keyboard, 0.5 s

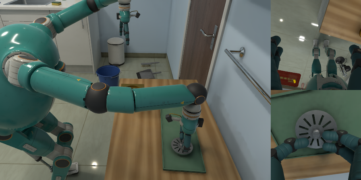R 193 604 519, 0 100 0, 18 0 98, 22, tips 0 -21 129, 12 19 130, -12 19 130. L -53 391 1086, 0 100 0, 22 0 -98, 126, tips 0 75 145, 12 -74 147, -12 -74 147. Base. Camera 1439, 1 57 82, 100 -1 0

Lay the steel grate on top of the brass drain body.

R> f11 x2 thumb 0 2 1 index 0 -2 1 middle 0 -2 1
